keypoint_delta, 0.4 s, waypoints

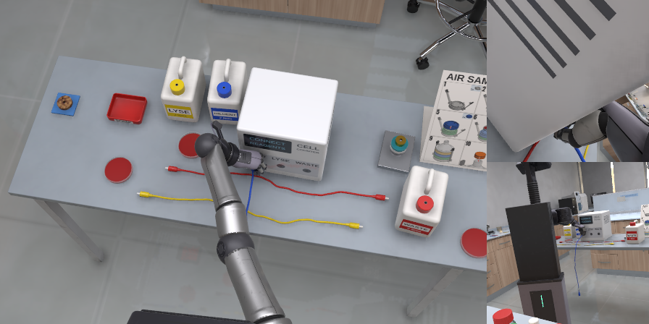R -57 1612 734, 11 99 8, 99 -10 -11, 9, tips 11 26 105, 21 48 107, 3 48 106, -10 43 101. Base. Camera 2538, -5 91 42, 100 6 0

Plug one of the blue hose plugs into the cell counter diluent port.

R499500504510500500491502503t505527489i495483492m501491495r500498499
